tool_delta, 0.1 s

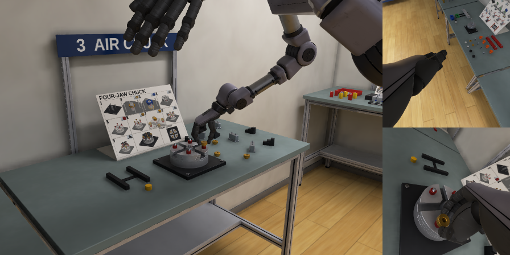R 55 458 1269, 0 100 0, -100 1 -9, 22, tips 11 28 124, 22 66 126, 5 63 124, -12 43 56, -28 40 51. L -19 8 562, -6 87 50, 64 -35 69, 29, tips 55 -104 74, 30 -143 97, 5 -154 102, -20 -144 98, -44 -120 89. Base. Camera 1410, 0 30 95, 100 -1 0

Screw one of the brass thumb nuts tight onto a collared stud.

R502499500500500500501t501499500i500502500m500501500r500500500l500500500 L500500500500500500499t500500500i500500501m500500500r500500500l499498497 B500500500
